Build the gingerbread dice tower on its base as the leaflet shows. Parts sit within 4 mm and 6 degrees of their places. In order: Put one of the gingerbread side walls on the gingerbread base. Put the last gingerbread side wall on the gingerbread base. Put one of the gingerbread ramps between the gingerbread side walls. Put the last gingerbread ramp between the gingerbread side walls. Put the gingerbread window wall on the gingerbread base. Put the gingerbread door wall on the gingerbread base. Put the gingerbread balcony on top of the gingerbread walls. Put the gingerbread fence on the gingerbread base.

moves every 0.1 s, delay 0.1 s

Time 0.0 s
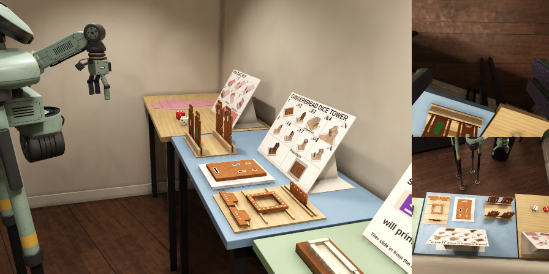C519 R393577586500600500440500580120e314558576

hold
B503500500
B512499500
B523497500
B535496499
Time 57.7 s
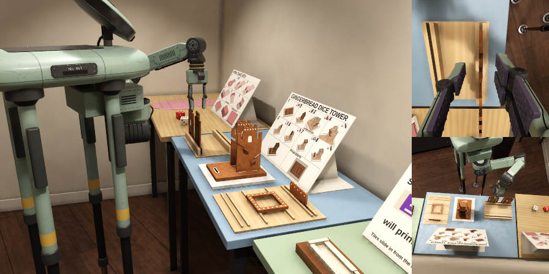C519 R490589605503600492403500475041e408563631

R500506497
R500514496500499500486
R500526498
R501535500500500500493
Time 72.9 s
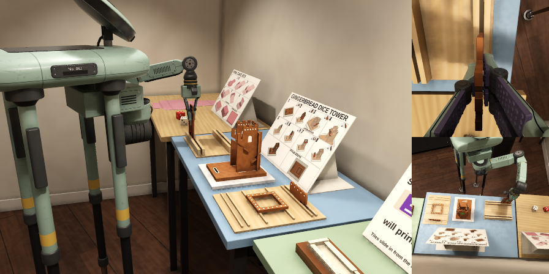C519 R482611636503600492403500475006e394572630

R499483500
R499472500
R500463498
R505461492
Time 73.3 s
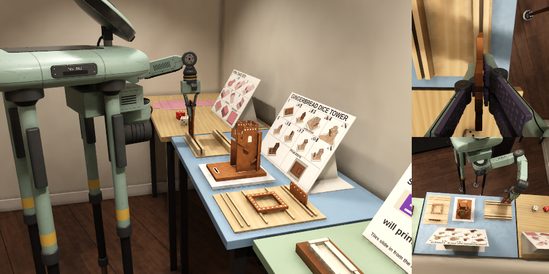C519 R482601636503600492403501474006e395567628

R511466484
R518472473
R523477463e520477496
R525480460e523479497
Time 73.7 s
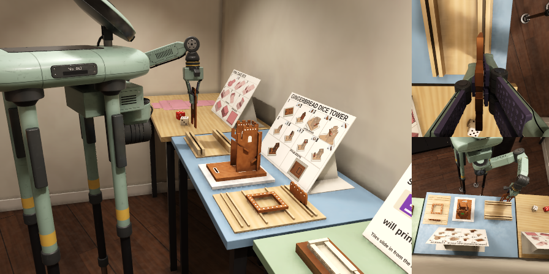C519 R488587626502600492403500475006e403557627

R526481460e530490505
R528482459e534491505
R530483457e535486500
R529483458e539491501
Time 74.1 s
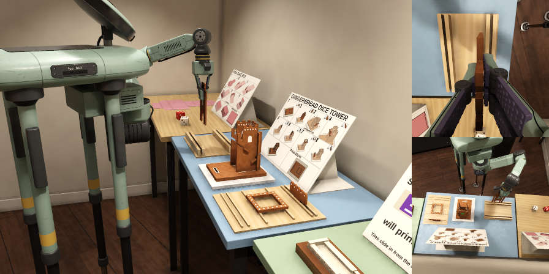C519 R499579608502600492403500475006e418551627

R526483461e539494500
R527482461e544495499
R527480459e548497498
R526483455e547495494
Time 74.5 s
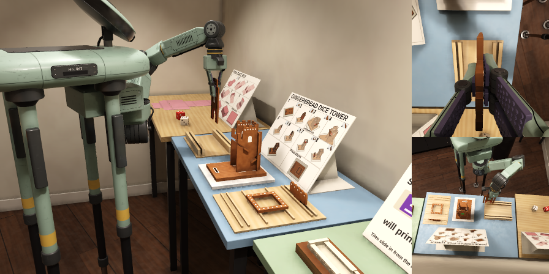C519 R511571590502600492403500475006e438548626

R523489454e544495490
R520492451e542496488
R518494450e541498486
R516496450e542500484
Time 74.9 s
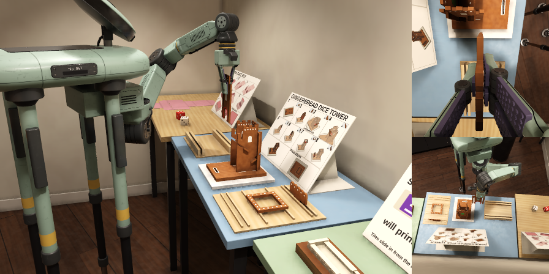C519 R520566568502600492403500475006e457546620

R515499452e543505484
R512501460e534503485
R509502470
R505502481e513500492
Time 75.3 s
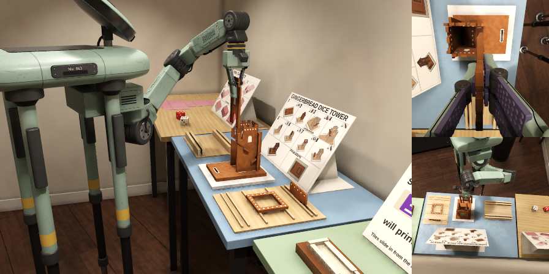C519 R526565549502600492403500475006e472546612

R502502489e510505497
R501501496
R501500499
hold
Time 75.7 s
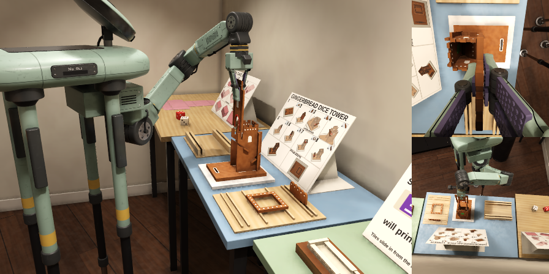C519 R527566545503600492403500475006e474547611

hold
hold
R498502500
R497504500501501499500
R498504500
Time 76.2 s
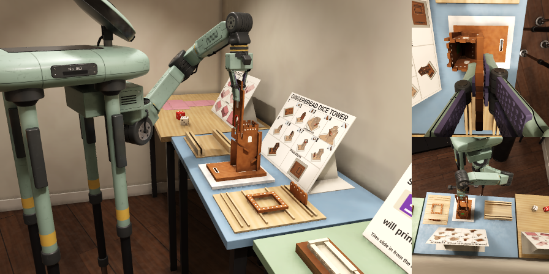C519 R526567545503600492403501475006e474547612

R499504501
R499505501
R499505500
R500505500
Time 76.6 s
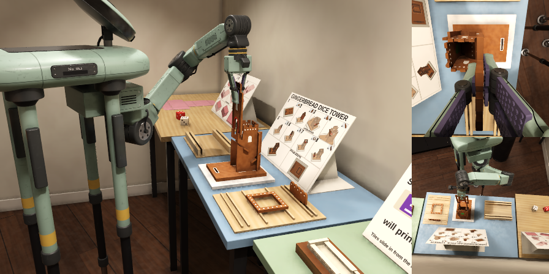C519 R526569545503600493403502475006e474548613

R500505501
hold
hold
hold
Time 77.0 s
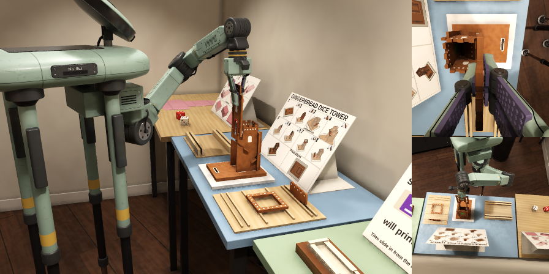C519 R526570545503600492403501475006e474549613

R501507500
R502516500
R502525501
R502531501
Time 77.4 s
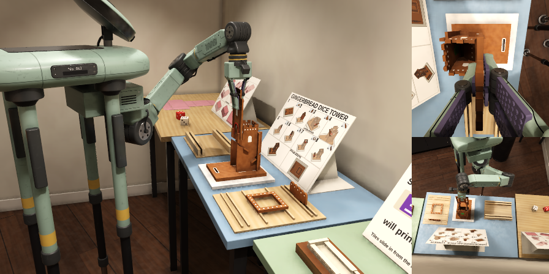C519 R527577545503600493403502475006e474552615

R501535501
R500538500
R500532500
R501523500
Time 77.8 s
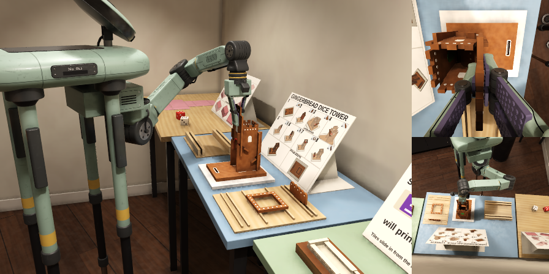C519 R527592545503600493403501476006e474558619

R501515500
R500510500
R500505500
hold
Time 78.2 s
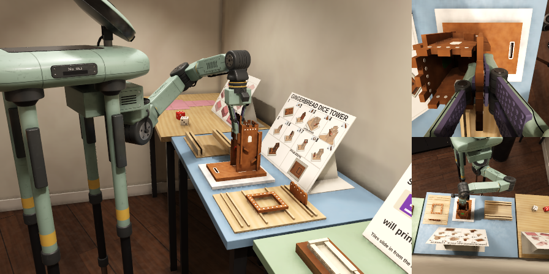C519 R527597545503600493403501475006e475561620

hold
R500500500
R501502501
R501504501499499500500
R501505501
R500506501
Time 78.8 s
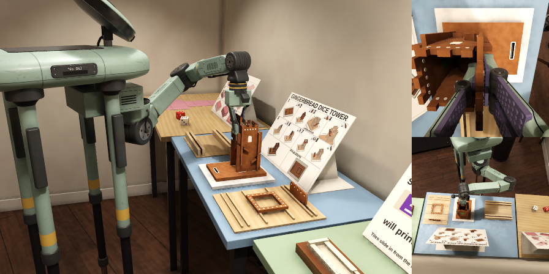C519 R528599546503600492403501475006e474562621

R500506500
R500505500
R501505500
R501505501
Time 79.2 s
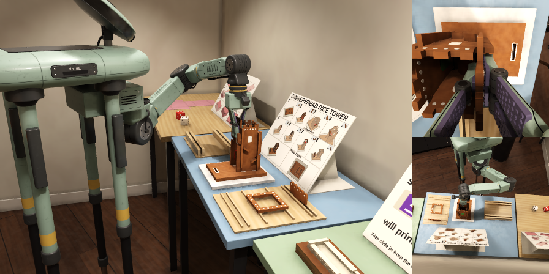C519 R528601546503600492403501475006e475563622

R500505500
R500506500
R500506500
R500506501
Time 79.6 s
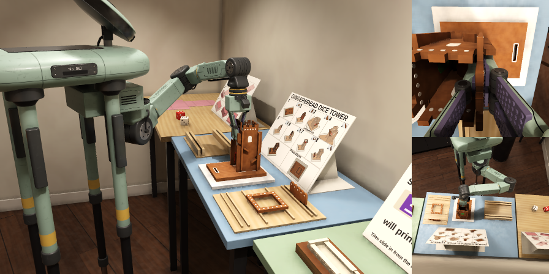C519 R528604546503600492403501475006e475564622

R500505501
R499504500
R499502500
hold
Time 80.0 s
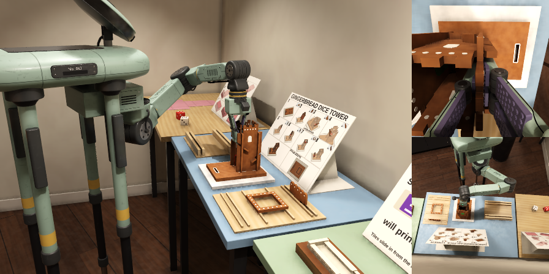C519 R528606546504600492403502475006e474565623

hold
R500502501500500500514
R500502501500500500511
R500501500
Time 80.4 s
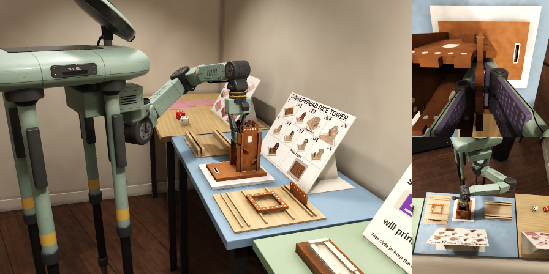C519 R528606546504600492403502475010e474565623

hold
hold
hold
R501492500
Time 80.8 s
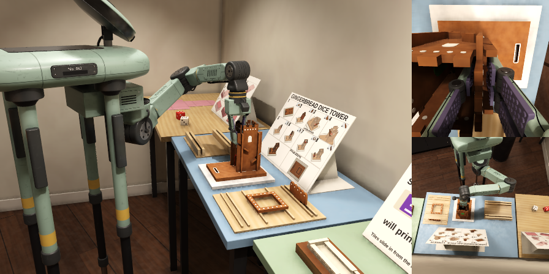C519 R528606546504600492403502475017e474565623

R503481500
R502466499
R501456498500500500508
R501458491501500500500
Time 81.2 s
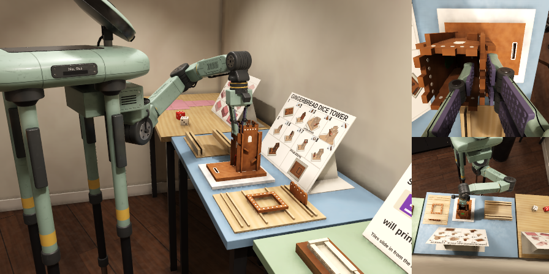C519 R528592546504600492403502475017e474559620

R503468482501500501531
R509483468502500501500e527489472
R514498456503500501540e540498466
R517506450504500501534e540496459
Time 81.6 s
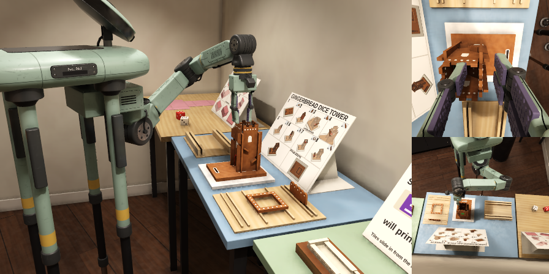C519 R532584532502600495403501475046e485554607

R516509450504500501540e536498458
R515513452503500501536e533502459
R514518456502500500534
R512526463
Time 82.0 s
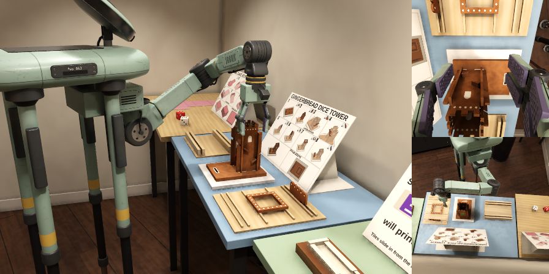C519 R538589512500600500403500475082e499553589

R509534467500500500524
R510541469
R511543470499500499513
R510544470499500499500
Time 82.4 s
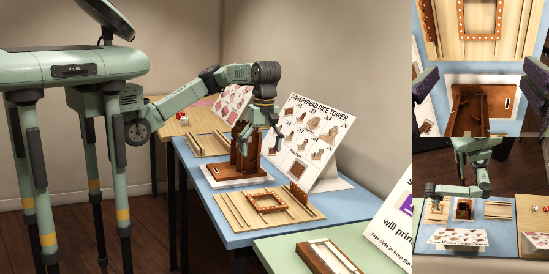C519 R542606498500600501403500475109e507559579

R509543472499500499507
R508538477
R506532484
R504523492500500500500
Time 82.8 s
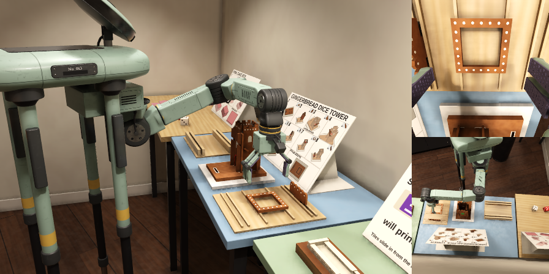C519 R545622487500600500403501475116e513566571

R502515497
R500508499
R500502500
hold
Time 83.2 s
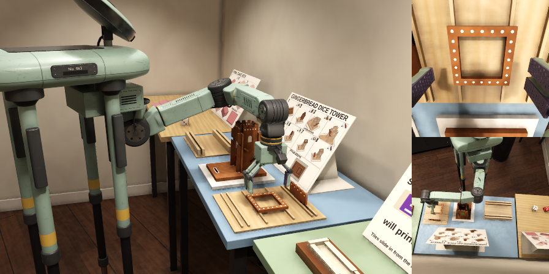C519 R546626487500600500403500475116e513568571

hold
hold
Re497492500
Re494483498
Re492480497
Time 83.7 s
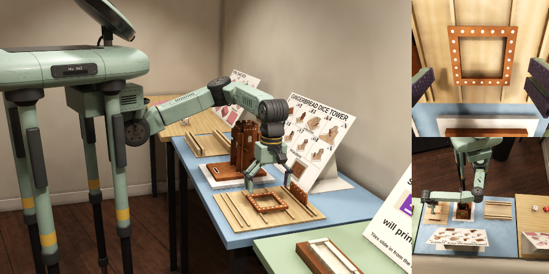C519 R546626487500600500403500475116e512565570

hold
hold
R500501500500500500503
R499506498e503507501
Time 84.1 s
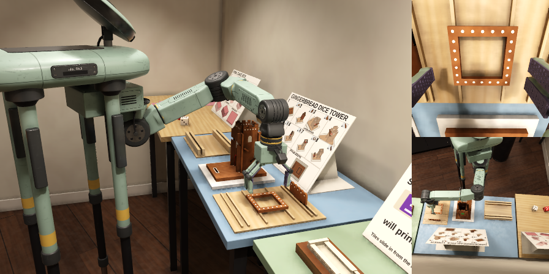C519 R546626487500600500403501475116e511562570

R499512496499500500496e508518500
R500521497e508520501
R501527499
R500521500
